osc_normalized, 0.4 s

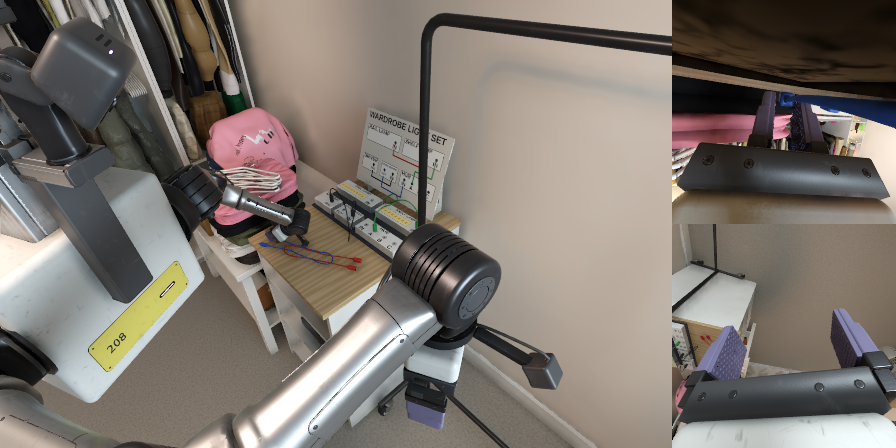R 603 13 496, 0 0 -100, 0 -100 0, 94. L -125 635 24, -82 6 -57, -8 -100 0, 21. Base. Camera 639 -239 937, -38 68 -63, 91 40 -12

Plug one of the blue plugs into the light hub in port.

[0.000, 0.000, 0.000, 0.000, 0.000, 0.000, -1.00, -0.009, 0.001, -0.010, -0.002, 0.006, 0.000, 1.00, 0.000, 0.000, 0.000]
